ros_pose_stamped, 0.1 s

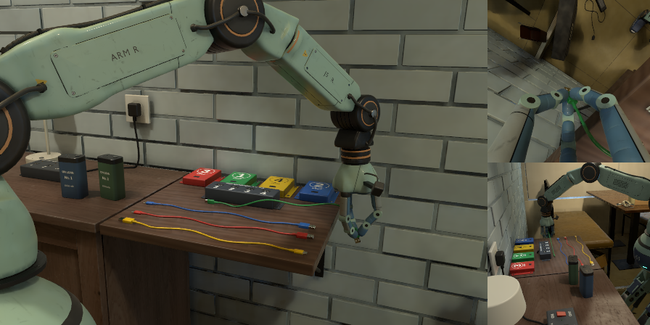R 449 -458 788, -3 -9 -100, 8 99 -9, 4, tips 0 -9 145, 10 5 147, -10 4 146. Base. Camera -418 -411 1159, 94 22 -26, 23 -97 1
pose: {position: {x: 0.4491, y: -0.4578, z: 0.7879}, orientation: {x: -0.038, y: -0.998, z: 0.045, w: 0.012}}
gripper: {position: 0.0039}
thumb: {thumb_x: 0.0000, thumb_y: -0.0087, thumb_z: 0.1455}
index: {index_x: 0.0095, index_y: 0.0048, index_z: 0.1465}
middle: {middle_x: -0.0095, middle_y: 0.0044, middle_z: 0.1464}
base: {forward: 0.0000, left: 0.0000, turn_left: 0.000}

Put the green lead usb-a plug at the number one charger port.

pose: {position: {x: 0.4490, y: -0.4578, z: 0.8149}, orientation: {x: -0.038, y: -0.998, z: 0.044, w: 0.014}}
gripper: {position: 0.0000}
thumb: {thumb_x: 0.0000, thumb_y: -0.0046, thumb_z: 0.1433}
index: {index_x: -0.0006, index_y: 0.0002, index_z: 0.1413}
middle: {middle_x: 0.0007, middle_y: 0.0006, middle_z: 0.1413}
